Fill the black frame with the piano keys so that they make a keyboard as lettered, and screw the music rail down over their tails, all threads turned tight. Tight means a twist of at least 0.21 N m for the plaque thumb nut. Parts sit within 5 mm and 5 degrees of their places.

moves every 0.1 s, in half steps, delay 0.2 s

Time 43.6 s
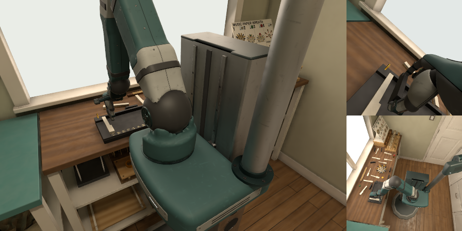C531 R427622448488599509449486585045t515506624i515587625m506545563e469492394

R500500500500500500500t499509500i501491500
R500504500
R499522502
R499540502
R496538502
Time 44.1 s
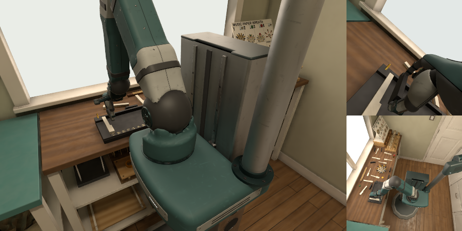C531 R427623448488599509449486585045t514506624i515587625m506545563e468493395

R498524503
R499514502
R499512502
Rt501509500
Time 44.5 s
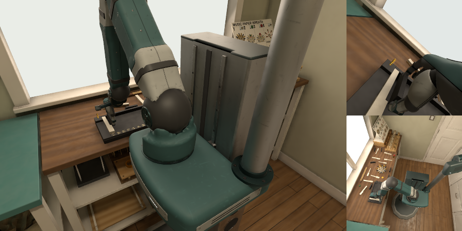C531 R427630448489599509449486585045t514506624i515587625m506545563e465498399

R499502502t501507500i500494500
R499500502t500503500i500498500
Rt500499500i500502500
Rt500497500i500504500
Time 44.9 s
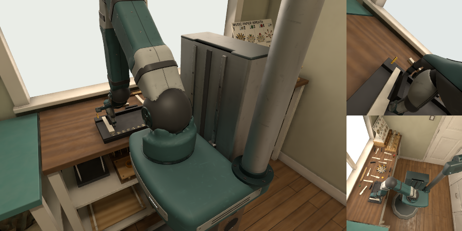C531 R426631449488599509449486585045t514505624i515587625m506545563e465499400

Rt500496500i500505500
Ri500504500
hold
Ri500502500m500499505
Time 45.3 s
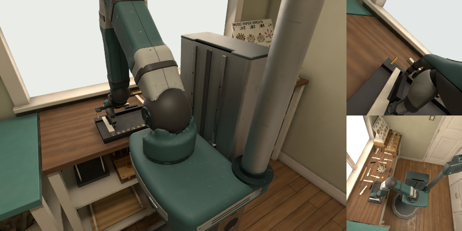C531 R426631449488599509449486585051t514501624i515591625m506545563e465499400

R500498500m500498507
R500480500t501500500m500498508
R505464503m500500506
R525466525499508497500m500501504
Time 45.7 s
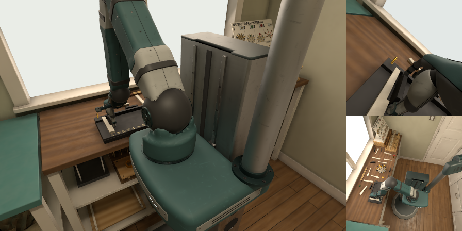C531 R426630449488599509449486585053t514500624i515593625m506543568e465497399

R546478550496514495500
R560490566493516493500
R567496570493518493500m500500501
R570498572493518493500
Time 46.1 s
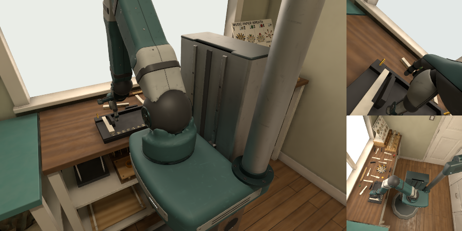C531 R433624456491599508455489589053t515500624i515593625m506544573e472494399

R570500572493516493500
R570500572493516493500
R566498568493514493500
R556498554493512496500
